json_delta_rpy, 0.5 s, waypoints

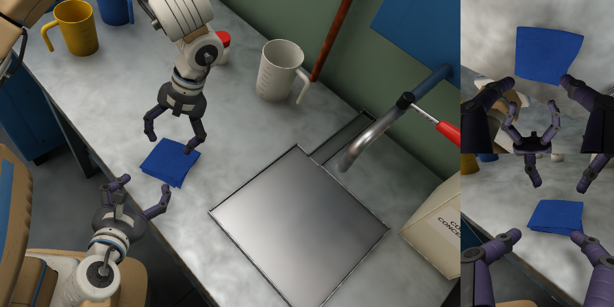R 275 223 843, 8 92 -39, 99 -13 -10, 63, tips 0 -28 146, 0 51 147. L 325 312 870, -19 -21 -96, 97 -21 -15, 58, tips 0 38 146, 0 -37 147. Camera 402 -98 1490, 7 54 -84, 99 5 12

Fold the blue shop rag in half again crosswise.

{"right": {"position": {"x": -1.7, "y": -8.4, "z": 3.5}, "rotation": {"roll": 0.0, "pitch": 0.1, "yaw": 0.1}, "grip": 0.53, "thumb": {"thumb_x": 0.0, "thumb_y": -9.1, "thumb_z": 0.0}, "index": {"index_x": 0.0, "index_y": -2.5, "index_z": 0.0}}, "left": {"position": {"x": 0.6, "y": 3.8, "z": 2.6}, "rotation": {"roll": 0.2, "pitch": 0.1, "yaw": 0.0}, "grip": 0.48, "thumb": {"thumb_x": 0.0, "thumb_y": 3.0, "thumb_z": 0.0}, "index": {"index_x": 0.0, "index_y": -2.8, "index_z": 0.0}}}
